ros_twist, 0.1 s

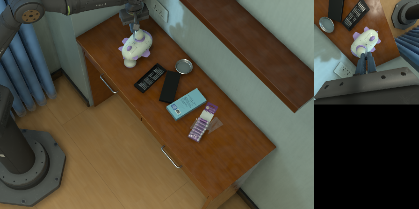R 369 -600 230, 0 1 -100, -47 88 0, 7. Camera -712 -754 1701, 45 1 -89, 11 -99 4

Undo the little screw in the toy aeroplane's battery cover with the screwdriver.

twist: {linear: {x: 0.000, y: 0.000, z: 0.000}, angular: {x: 0.00, y: 0.00, z: -1.03}}
gripper: {position: 0.000}
